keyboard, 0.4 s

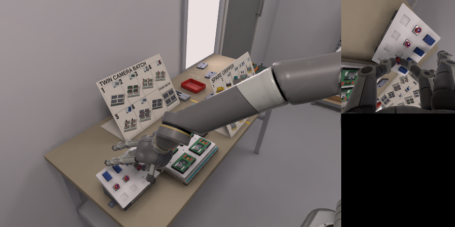R -103 617 545, -43 85 31, -89 -46 4, 9, tips 0 -17 175, 30 106 171, 0 15 177, -30 102 173. Base. Camera 739, 0 59 81, 100 0 0

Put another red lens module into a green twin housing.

> d55 r11 w67 k4 l6 x9 index 0 -5 2
